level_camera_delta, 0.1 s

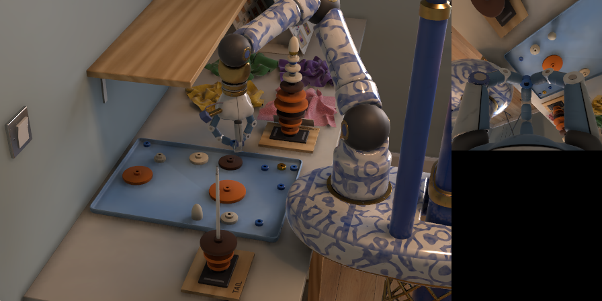R 14 923 1478, 0 100 0, -20 0 98, 16, tips 0 -17 132, 14 8 132, -14 7 131. Base. Camera 1184, 0 54 84, 100 1 0

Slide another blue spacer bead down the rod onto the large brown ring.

R489471467499500500485t500506496i491494494m508496496 B500500500
